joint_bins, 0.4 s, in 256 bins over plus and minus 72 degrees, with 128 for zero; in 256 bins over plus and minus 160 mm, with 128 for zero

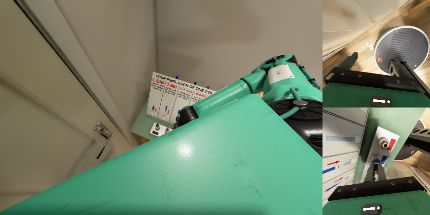R joints 52 58 -109 127 -144 60 13, 296 -231 885, 3 11 -99, -95 31 0, 11. L joints -36 24 -20 94 8 -53 25, 130 289 646, 0 0 -100, 0 -100 0, 110. Torso joints 844. Base. Head -26 60. Camera 112 -30 1618, 45 -22 -87, -43 -90 0

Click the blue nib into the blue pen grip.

128 128 128 128 128 128 128 48 128 128 128 128 128 128 128 255 128 128 128 128 128 128
